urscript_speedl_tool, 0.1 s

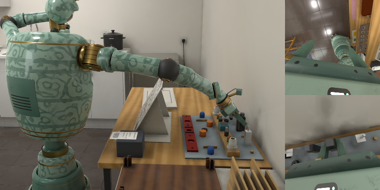R 465 523 1293, 69 72 -6, -9 0 -100, 24. L -496 240 1813, 0 100 0, 86 0 -51, 110. Base. Camera 609, 0 28 96, 100 2 0

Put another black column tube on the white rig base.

speedl(in_tool([-0.006, -0.122, -0.205, 0.00, 0.00, 0.00]), a=5) # right
rq_move(254) # right
speedl(in_tool([0.000, 0.000, 0.000, 0.00, 0.00, 0.00]), a=5) # left
rq_move(0) # left
set_base([0.000, 0.000, 0.00])
